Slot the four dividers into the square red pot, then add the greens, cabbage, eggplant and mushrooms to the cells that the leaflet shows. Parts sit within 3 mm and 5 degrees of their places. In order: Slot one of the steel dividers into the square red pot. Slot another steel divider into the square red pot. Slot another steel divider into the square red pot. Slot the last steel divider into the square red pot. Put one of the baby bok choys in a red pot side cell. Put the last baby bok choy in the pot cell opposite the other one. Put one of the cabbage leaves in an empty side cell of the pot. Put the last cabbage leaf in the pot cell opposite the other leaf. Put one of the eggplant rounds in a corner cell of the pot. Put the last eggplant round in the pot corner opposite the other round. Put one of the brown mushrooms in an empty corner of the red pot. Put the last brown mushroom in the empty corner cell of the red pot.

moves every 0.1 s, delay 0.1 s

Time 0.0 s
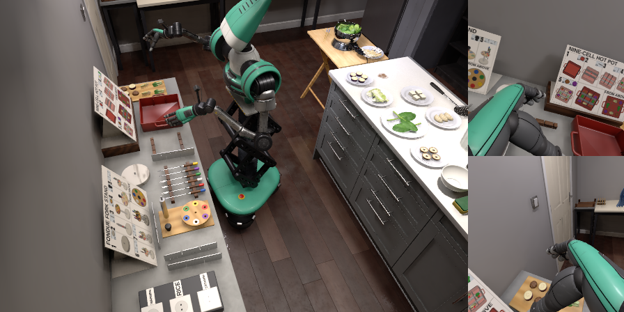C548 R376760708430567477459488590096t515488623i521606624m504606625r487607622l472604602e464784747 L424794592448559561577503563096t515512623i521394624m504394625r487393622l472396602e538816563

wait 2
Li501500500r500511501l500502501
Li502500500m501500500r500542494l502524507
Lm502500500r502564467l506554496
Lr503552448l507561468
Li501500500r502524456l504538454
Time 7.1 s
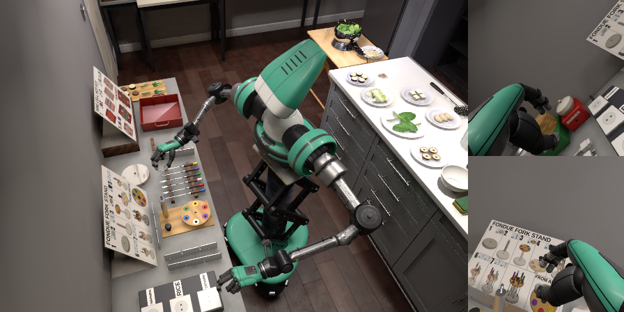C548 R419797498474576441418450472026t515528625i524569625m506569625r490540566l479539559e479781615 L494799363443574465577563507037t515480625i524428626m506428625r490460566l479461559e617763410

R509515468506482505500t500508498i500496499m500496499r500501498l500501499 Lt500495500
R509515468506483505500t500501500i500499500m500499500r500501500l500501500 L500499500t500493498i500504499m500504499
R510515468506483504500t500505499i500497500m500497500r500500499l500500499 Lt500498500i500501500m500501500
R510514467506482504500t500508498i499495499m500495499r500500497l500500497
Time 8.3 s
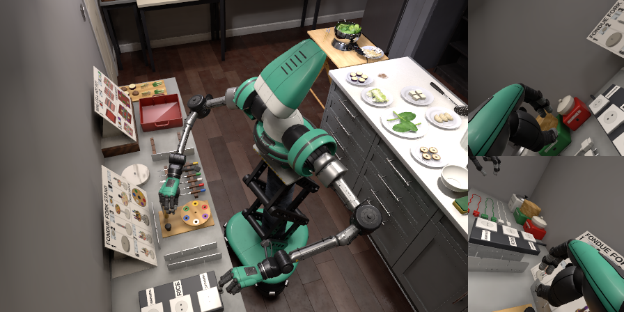C548 R435819457501590456477457413021t515529624i524564625m506565625r490540566l478539559e456775581 L494799363443574465577563508026t515474625i524433626m506433625r490460566l479461559e617763411

R514514469506483505500
R515514470506482505500
R516515470506482504500e505505456
R517515470506483504500
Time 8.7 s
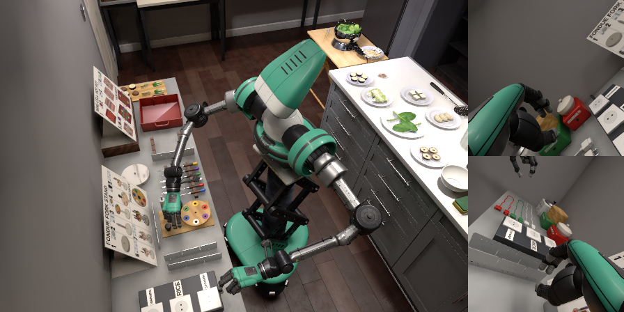C548 R441826443505594466503466406021t515529625i524564625m506565625r490540566l478539559e455776563 L494799363443574465577563508026t515474625i524433626m506433625r490460566l479461559e617763411

R516513473506484505500
R510507484504490503500
R503501495
hold
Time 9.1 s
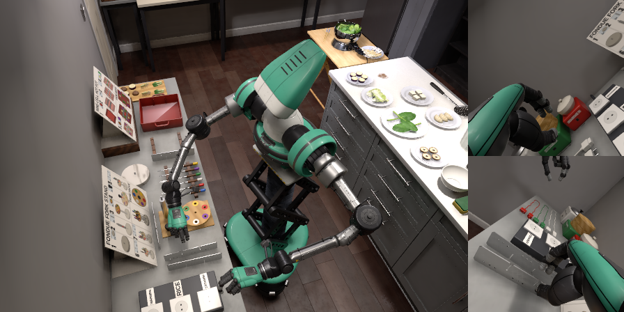C548 R447831433507597475525474407021t515529625i524564625m506565625r490540566l478539559e458777546 L494799363443574465577563508026t515474625i524433626m506433625r490460566l479461559e617763411

hold
hold
hold
L501501499
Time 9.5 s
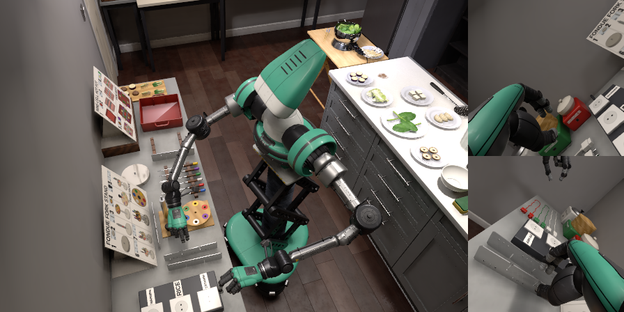C548 R447831433507597475525474407021t515529625i524564625m506565625r490540566l478539559e458777546 L494799363443574465577563508026t515474625i524433626m506433625r490460566l479461559e617763411

R500500500
hold
hold
R506513493
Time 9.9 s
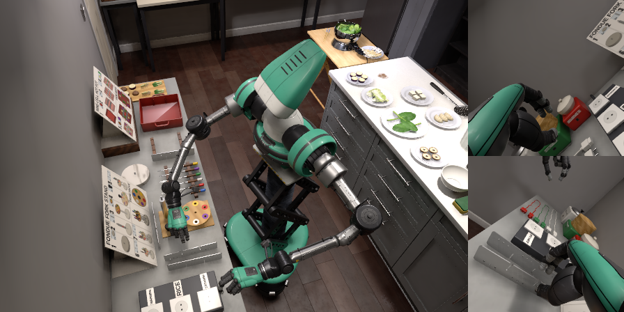C548 R447831433507597475525474407021t515529625i524564625m506565625r490540566l478539559e458777545 L494799363443574465577563508026t515474625i524433626m506433625r490460566l479461559e617763411

R512527486
R513531484
R510529487499500501500
R506527492
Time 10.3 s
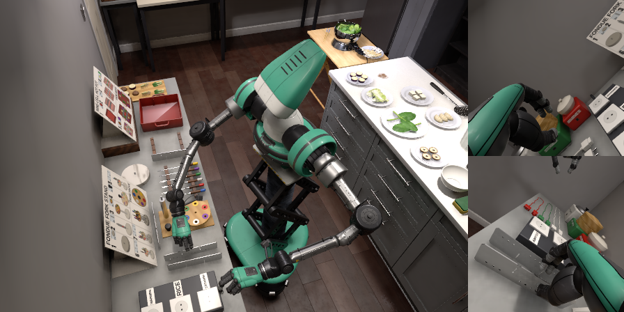C548 R451842427507597475525474407021t515529625i524564625m506565625r490540566l478539559e463781539 L494799363443574465577563508026t515474625i524433626m506433625r490460566l479461559e617763411

R503524497
R501515500500500500500
hold
hold
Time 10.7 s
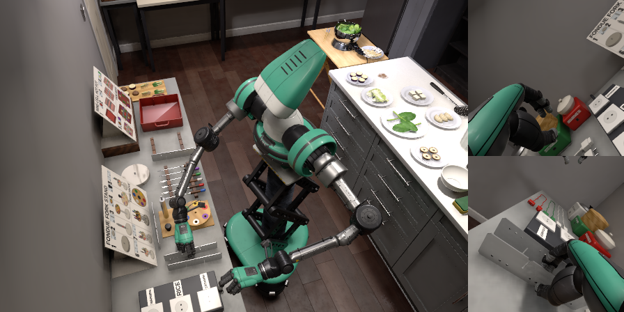C548 R453850426507596475526474407021t515529625i524564625m506565625r490540566l478539559e468786535 L494799363443574465577563508026t515474625i524433626m506433625r490460566l479461559e617763411

Rt500504499i500499500m500498500
Rt500506499i500496500m500496500
Rt500505500m500496500
Rt500503500i500496500m500496500
Rt500503500i500496500m500496500
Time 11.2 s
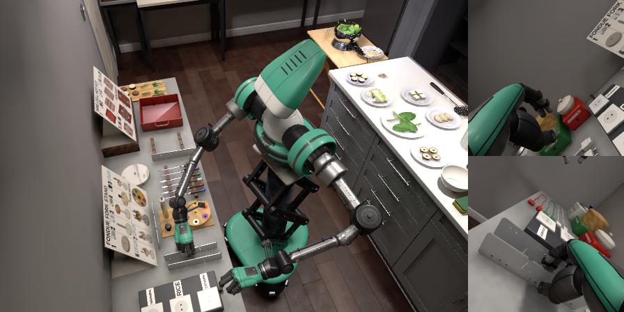C548 R452850426507597475526474407012t515534624i524561625m506561625r490540566l478539559e468786535 L494799363443574465577563508026t515474625i524433626m506433625r490460566l479461559e617763411

Rt500504500i500496500m500496500
Ri500496500m500496500
Rt500503500i500496500m500495500
Rt500504500i500496500m500495500
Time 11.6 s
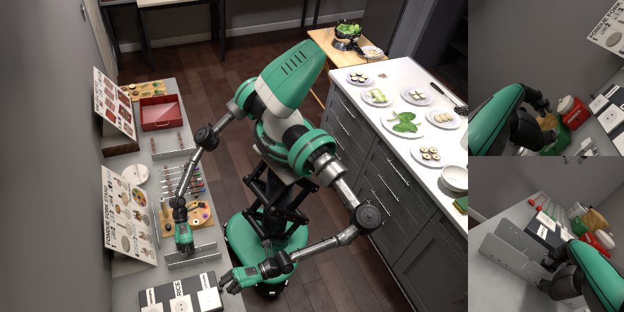C548 R452850426507597475526474407004t515538624i524556625m506557625r490540566l478539559e468786535 L494799363443574465577563508026t515474625i524433626m506433625r490460566l479461559e617763411

Ri500496500m500495500
Rt500502499i500499499m500499499
Rt501510496i499496498m500496497r500500498l501500499
R500499500t502518492i498493496m500493495r500500497l501500497
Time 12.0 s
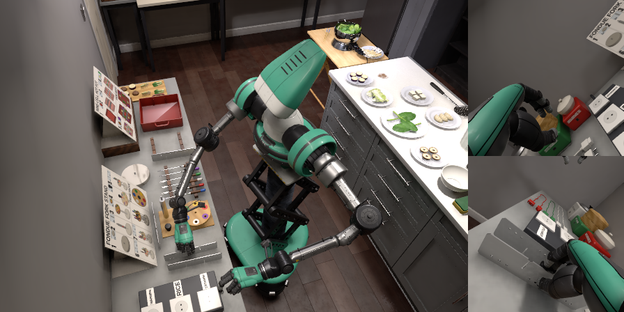C548 R452850426507597475526474407000t515539624i524553625m506554625r490540566l478539559e468786535 L494799363443574465577563508026t515474625i524433626m506433625r490460566l479461559e617763411

R500493500t502520491i498491496m499491495
R499484501t502519492r500500497l501500497e491491506
R499474503r500500497
R499466504t502518493l500500498
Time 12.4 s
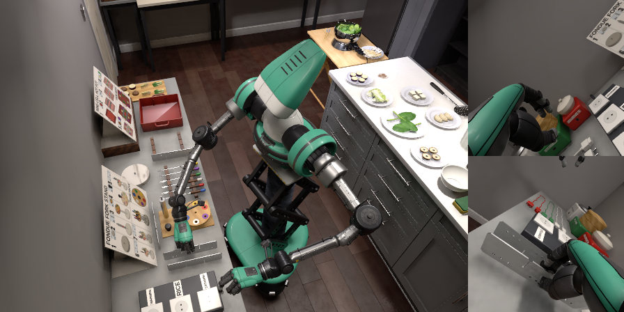C548 R452846426507597475526474407000t516541623i524553624m505553624r490540562l479539556e467784536 L494799363443574465577563508026t515474625i524433626m506433625r490460566l479461559e617763410

R500457504499504500500r500500497l500500498
R500450503498508501500
R500447503497509501500r500501497l500501498e479470521
R500448504497510500500e482469518
